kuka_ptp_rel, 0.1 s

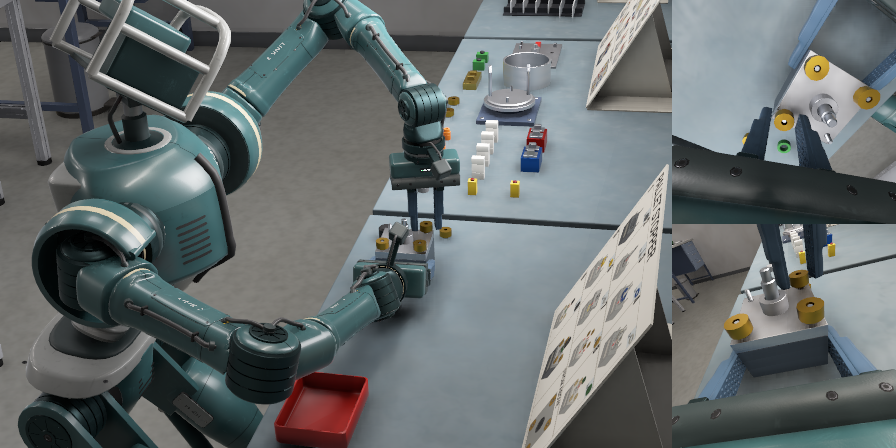R joints 82 25 -101 103 -35 13 -69, 398 143 26, -4 96 -29, 100 4 0, 84. L joints -41 142 44 109 123 -71 157, 427 206 77, 0 0 -100, -95 -30 0, 28. Torso joints 281. Base. Camera 796 -1417 943, -27 84 -46, 96 27 -7

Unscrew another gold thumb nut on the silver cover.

R: PTP_REL {A1 -0.05, A2 0.04, A3 0.02, A4 0.03, A5 -0.02, A6 0.00, A7 -0.04}
R: GRIP(73.9)
L: PTP_REL {A1 -0.54, A2 -0.44, A3 0.85, A4 -0.18, A5 -0.50, A6 -0.70, A7 -5.30}
